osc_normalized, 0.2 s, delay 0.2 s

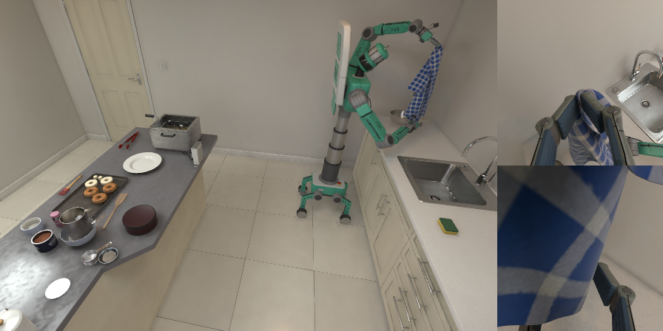R 630 68 149, 64 77 -9, 77 -64 0, 34. L 539 49 760, 78 -37 -50, -42 -91 -1, 4. Base. Camera -424 -2171 1107, -15 80 -58, 98 19 1

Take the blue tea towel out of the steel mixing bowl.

[0.000, 0.000, 0.000, 0.000, 0.000, 0.000, 1.00, 0.000, 0.000, 0.000, 0.000, 0.000, 0.000, 0.90, 0.000, 0.000, 0.000]
